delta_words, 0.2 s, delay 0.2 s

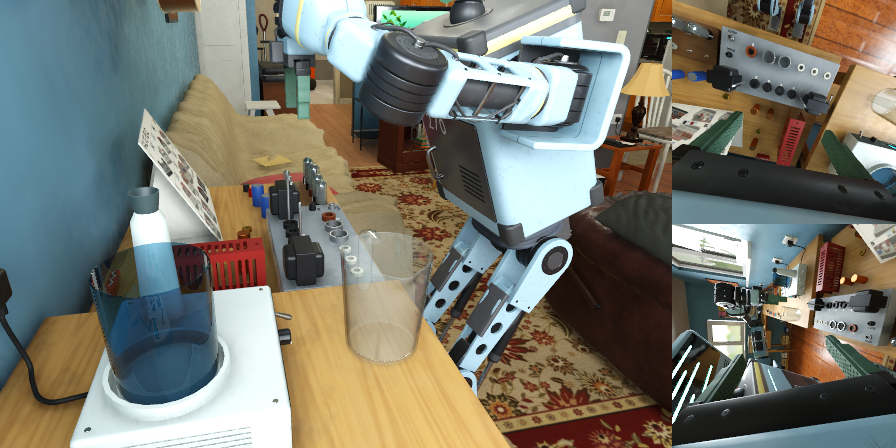R -56 53 1243, 5 30 -95, -36 90 26, 110. L -71 145 871, 0 100 0, 26 0 -96, 110. Base. Camera 496, 0 40 92, 100 -1 0

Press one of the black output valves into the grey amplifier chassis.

R right 11 down 72 away 38 tipaway 22 ccw 15 tipleft 17 L right 0
